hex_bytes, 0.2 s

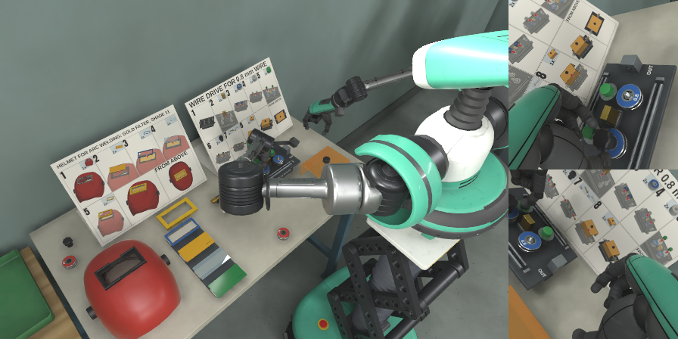R 220 877 1012, -1 100 0, -90 0 44, 32, tips 15 14 124, 15 79 125, 6 44 74, -10 40 66, -21 39 59. L 29 925 895, -1 100 -1, 3 -1 -100, 19, tips 16 -23 124, 16 -71 125, 6 -43 73, -10 -41 62, -22 -39 58. Base. Camera 1032, 0 73 68, 100 0 0

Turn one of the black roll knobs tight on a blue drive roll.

800800800800800800A948008008008008008008008008008008008008008008008008057FD80480649DCDD800800800800800800800800800800800813809800810800800800
